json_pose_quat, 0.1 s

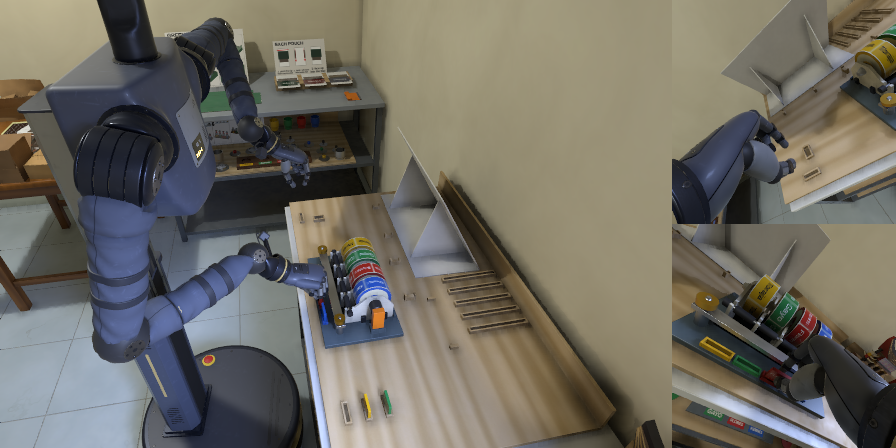R 349 -23 58, 24 3 -97, 96 10 24, 0, tips 15 39 124, 16 56 125, 7 45 63, -10 43 56, -22 42 51. L 299 331 175, 9 2 -100, -99 -13 -9, 9, tips 15 -30 124, 15 -64 126, 6 -44 74, -10 -40 66, -22 -39 60. Base. Camera 358 -786 891, 4 78 -62, 100 -5 -1
{"right": {"position": [0.349, -0.023, 0.058], "rotation": [0.081, 0.664, 0.738, 0.091], "gripper": 0.000, "thumb": [0.015, 0.039, 0.124], "index": [0.016, 0.056, 0.125], "middle": [0.007, 0.045, 0.063], "ring": [-0.010, 0.043, 0.056], "little": [-0.022, 0.042, 0.051]}, "left": {"position": [0.299, 0.331, 0.175], "rotation": [0.036, -0.751, 0.658, -0.030], "gripper": 0.009, "thumb": [0.015, -0.030, 0.124], "index": [0.015, -0.064, 0.126], "middle": [0.006, -0.044, 0.074], "ring": [-0.010, -0.040, 0.066], "little": [-0.022, -0.039, 0.060]}, "base": [0.000, 0.000, 0.000]}

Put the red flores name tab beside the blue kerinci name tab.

{"right": {"position": [0.349, -0.024, 0.057], "thumb": [0.016, 0.049, 0.121], "index": [0.018, 0.045, 0.121], "ring": [-0.011, 0.042, 0.056], "little": [-0.021, 0.041, 0.051]}, "left": {"index": [0.015, -0.063, 0.125], "middle": [0.006, -0.044, 0.075], "little": [-0.021, -0.039, 0.060]}}
